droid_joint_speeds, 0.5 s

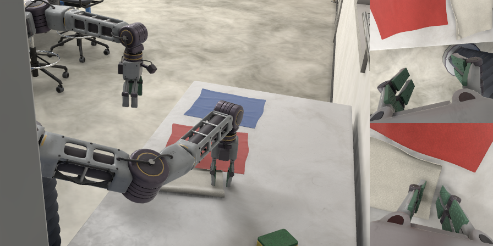R joints 68 25 -63 61 -116 95 -25, 716 -201 25, -1 0 -100, 83 -56 0, 36. L joints 106 43 -99 102 -78 90 -154, 552 149 187, -1 0 -100, -54 -84 0, 95. Torso joints 375. Camera -47 -1269 889, 44 77 -46, 88 -47 5

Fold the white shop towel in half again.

[0.00, -0.01, 0.00, -0.02, 0.00, -0.01, -0.01, 0.68, 0.00, 0.00, 0.00, 0.00, 0.00, 0.00, 0.00, 0.15, 0.000]
